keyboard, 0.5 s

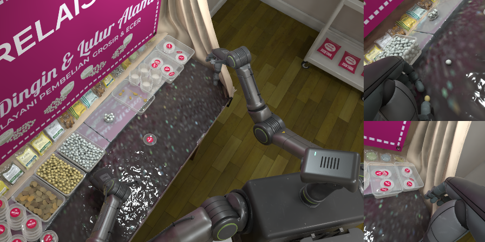R 356 1364 1138, -8 100 -3, -18 2 98, 114, tips 18 -13 147, 25 124 148, 5 125 149, -15 125 145, -33 123 122. L -65 1573 635, 0 100 0, 55 0 -84, 12, tips 21 -35 128, 21 -77 130, 8 -52 89, -12 -48 78, -26 -46 71. Camera 2327, 13 84 53, 99 -16 0

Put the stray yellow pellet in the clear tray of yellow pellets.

L> d1 f11
